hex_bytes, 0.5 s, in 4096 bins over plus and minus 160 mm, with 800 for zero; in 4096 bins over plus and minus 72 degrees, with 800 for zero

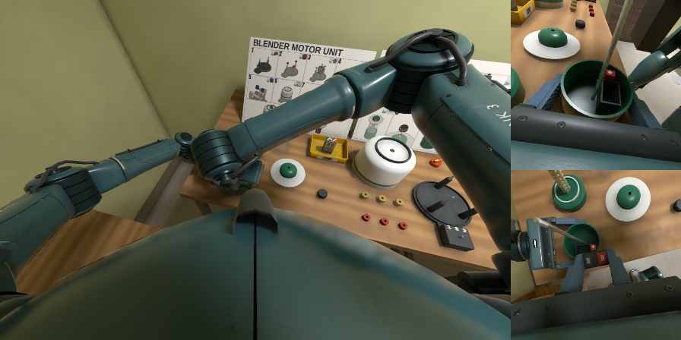R -28 408 276, 15 88 44, 95 0 -31, 34. L -47 527 332, 84 38 -38, -41 0 -91, 91. Base. Head 0 55. Camera 554, 0 82 57, 100 0 0

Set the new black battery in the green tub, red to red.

83B6218AF7C0800883FFF800800800800800800420800800800800800
